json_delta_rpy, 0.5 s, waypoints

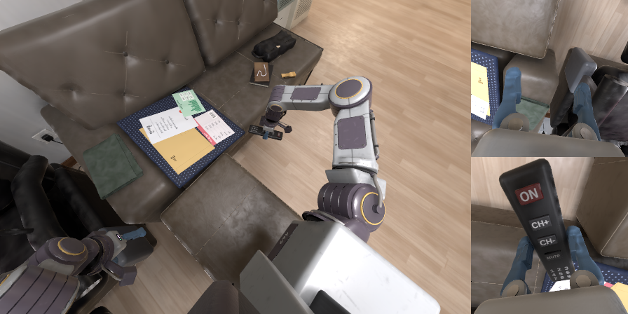R 351 -439 115, 1 0 -100, -43 90 0, 45. L 362 201 326, 0 0 -100, 0 100 0, 72. Base. Camera 197 -41 794, 24 -27 -93, -74 -68 0

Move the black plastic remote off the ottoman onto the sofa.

{"right": {"position": {"x": 1.0, "y": -0.9, "z": 0.7}, "grip": 0.49}, "left": {"position": {"x": 0.7, "y": -0.1, "z": 0.2}}, "base": {"forward": 137.3, "left": -55.1, "turn_left": 0.0}}
